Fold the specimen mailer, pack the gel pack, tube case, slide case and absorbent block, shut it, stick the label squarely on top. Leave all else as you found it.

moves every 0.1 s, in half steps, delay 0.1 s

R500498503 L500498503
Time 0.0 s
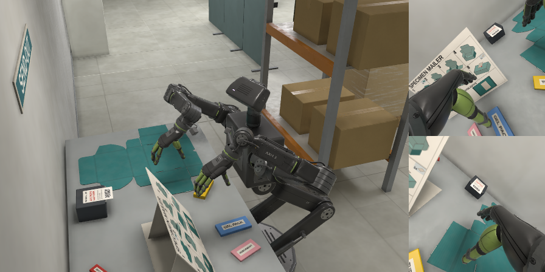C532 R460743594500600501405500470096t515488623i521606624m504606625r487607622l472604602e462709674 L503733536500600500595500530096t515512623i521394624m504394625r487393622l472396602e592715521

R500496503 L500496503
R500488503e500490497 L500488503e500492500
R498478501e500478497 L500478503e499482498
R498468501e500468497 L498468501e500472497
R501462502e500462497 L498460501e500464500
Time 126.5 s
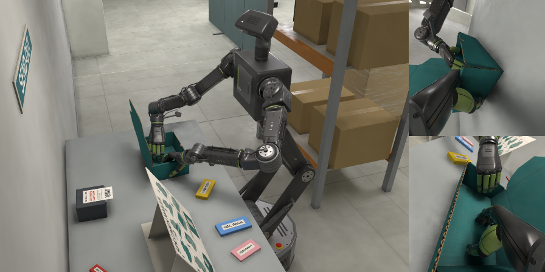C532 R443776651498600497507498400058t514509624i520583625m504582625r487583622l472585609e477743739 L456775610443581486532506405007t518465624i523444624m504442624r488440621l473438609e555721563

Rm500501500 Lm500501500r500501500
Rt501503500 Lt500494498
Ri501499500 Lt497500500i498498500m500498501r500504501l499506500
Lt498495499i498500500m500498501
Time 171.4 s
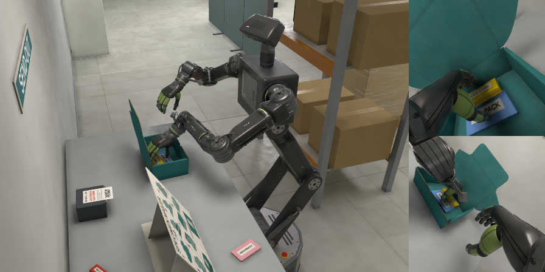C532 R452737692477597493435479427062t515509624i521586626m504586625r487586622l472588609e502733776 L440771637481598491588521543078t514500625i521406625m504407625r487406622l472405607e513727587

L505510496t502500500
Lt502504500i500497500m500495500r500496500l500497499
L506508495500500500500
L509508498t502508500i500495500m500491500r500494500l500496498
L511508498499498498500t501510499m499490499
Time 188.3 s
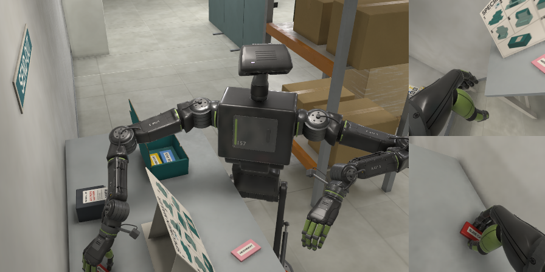C532 R411776476499600498438498421030t515519625i521565625m504564625r487563622l473562609e420705570 L582738476494597476568521570073t515497625i521410626m504409625r487409621l472407608e670698538

Rt501521496m500496499
Rr501497499
R497482503
R498440501
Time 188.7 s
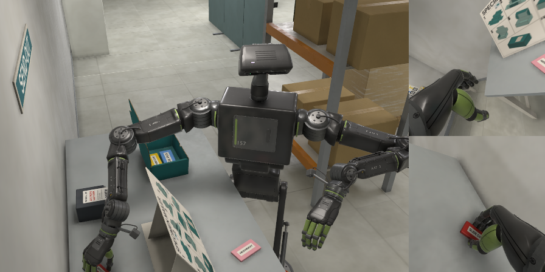C532 R411776476499600498438498421029t515521625i521565626m504565626r487563622l473562609e420705570 L582738476494597476568521570073t515497625i521410626m504409625r487409621l472407608e670698538

R500402500
R501390504e491458511
R503390503e494458505
R501392502
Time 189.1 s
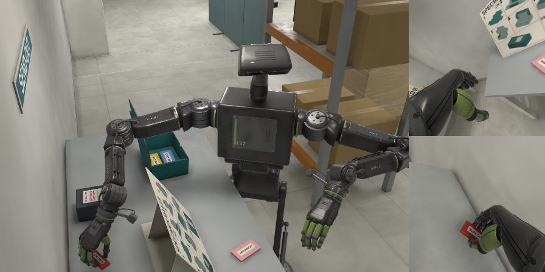C532 R410757476498600498438497421029t516521625i521566626m504565626r488563622l473562609e418698573 L582738476494597476568521570073t515497625i521410626m504409625r487409621l472407608e670698538

R500396500
R500394500
R501394502t499519496i499490497m501495498
R501394502
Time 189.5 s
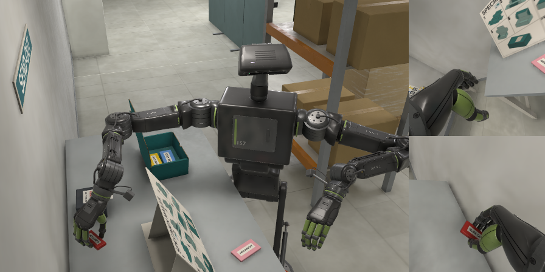C532 R410734476498600497438497421029t516521625i521566626m504565626r488563622l473562609e417691574 L582738476494597476568521570073t515497625i521410626m504409625r487409621l472407608e670698538

R501394502500502500500e507460489
R503394500
R503398500500500500500
R500406500
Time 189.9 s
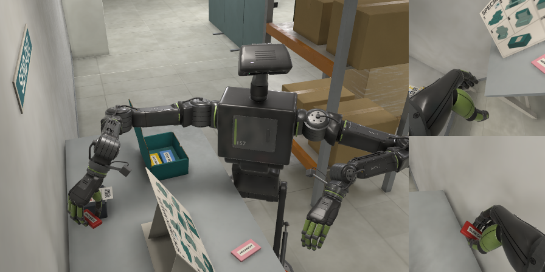C532 R410711476498600497438497422029t515521625i521565626m505565626r488563622l473562609e418683572 L582738476494597476568521570073t515497625i521410626m504409625r487409621l472407608e670698538

R498430501
R500466503
hold
hold
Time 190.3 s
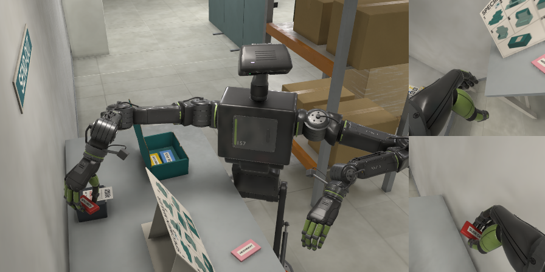C532 R410700476498600498438497422029t515521625i521565626m505565626r488563622l473562609e420679569 L582738476494597476568521570073t515497625i521410626m504409625r487409621l472407608e670698538

hold
B498500495
B493499487
B488498478
B483498469
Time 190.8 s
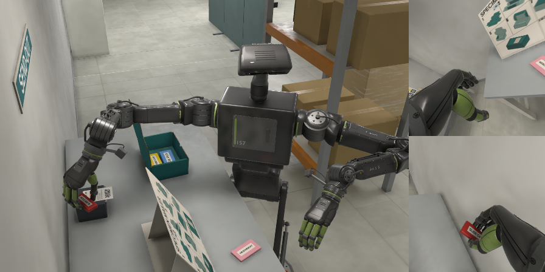C532 R407700481498600498436497423029t515521625i521565626m505565626r488563622l473562609e420679573 L579739476494597477570521568073t515497625i521410626m504409625r487409621l472407608e669698537

R499496508 B478498460
B473497451
B470497444
B467497438
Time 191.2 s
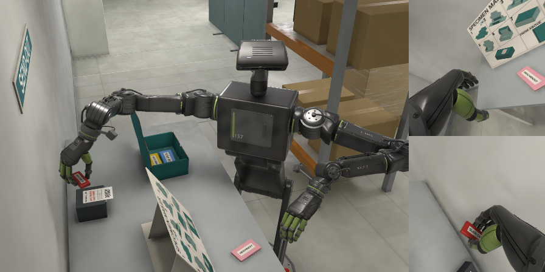C532 R395700511498600498427497432029t515521625i521565626m505565626r488563622l473562609e419679597 L565738484491597478578521559073t515497625i521410626m504409625r487409621l472407608e663698533

B464497433
B461496428
B459496424
B457497421
